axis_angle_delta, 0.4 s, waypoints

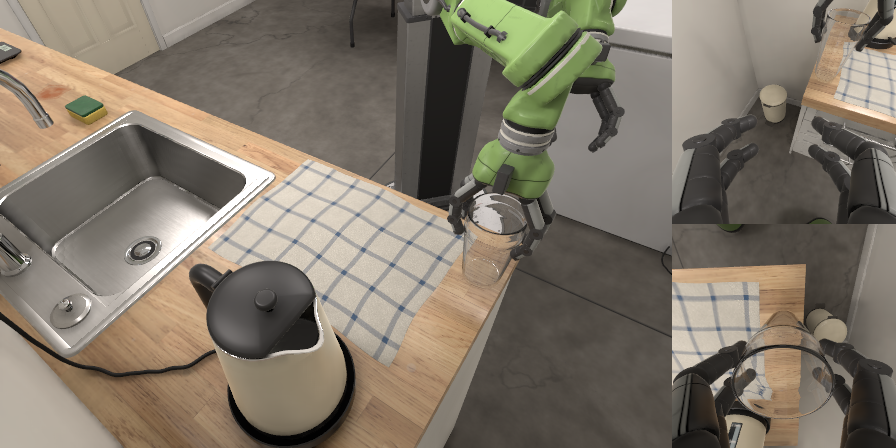R 740 -229 1023, 9 -10 -99, 71 70 0, 76, tips 18 -46 147, 18 45 147, -18 42 147, -18 -43 147. L 570 -12 1023, 69 -32 -65, -42 -91 0, 60, tips 18 38 146, 18 -38 147, -18 -38 147, -18 38 147. Camera 1114 -477 1511, -67 4 -74, 15 98 -9

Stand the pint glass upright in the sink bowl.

right position: 0.0 0.0 0.0; gripper: 5.8; thumb: 0.0 1.3 -0.2; index: 0.0 -2.9 -0.5; middle: 0.0 -2.7 -0.5; ring: 0.0 2.6 -0.5
left position: 0.0 0.0 0.0; gripper: 6.1; thumb: 0.0 0.1 0.0; index: 0.0 0.0 0.0; middle: 0.0 0.0 0.0; ring: 0.0 0.0 0.0
